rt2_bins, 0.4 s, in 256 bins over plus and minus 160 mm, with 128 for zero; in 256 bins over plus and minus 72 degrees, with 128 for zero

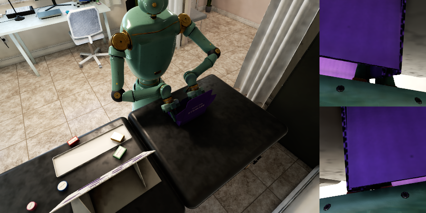R 544 -107 693, 69 -1 -73, 1 100 -1, 9. L 549 102 700, 69 0 -72, 1 100 1, 9. Base. Camera 1068 -556 1578, -57 35 -74, 54 84 -2

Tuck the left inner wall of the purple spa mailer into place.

0 128 128 128 128 128 128 236 128 128 119 128 128 128 236 128 128 128
